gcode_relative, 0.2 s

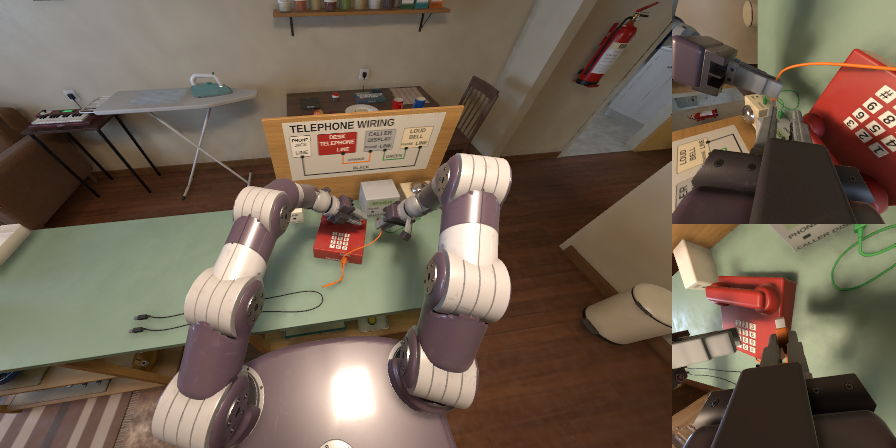R 521 -247 141, 33 41 -85, 0 -90 -43, 14. L 539 -174 168, 2 -80 -60, 6 60 -79, 22. Base. Camera 19 -12 777, 64 -9 -76, -14 -99 0

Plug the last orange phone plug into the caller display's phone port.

T1 G91 G1 X44.7 Y-7.3 Z-7.7 A-10.1 B0.2 C-0.2 S0.0
T2 G91 G1 X22.1 Y48.3 Z-9.9 A3.5 B-5.7 C-2.1 S21.8
